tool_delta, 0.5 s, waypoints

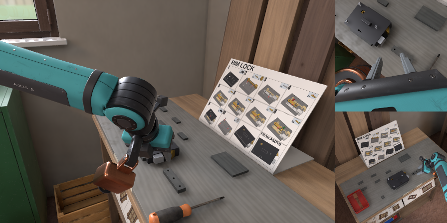R -27 367 538, 19 85 48, 96 -5 -29, 49. Camera 478, 0 41 91, 100 0 0

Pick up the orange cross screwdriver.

R450530479473536535505
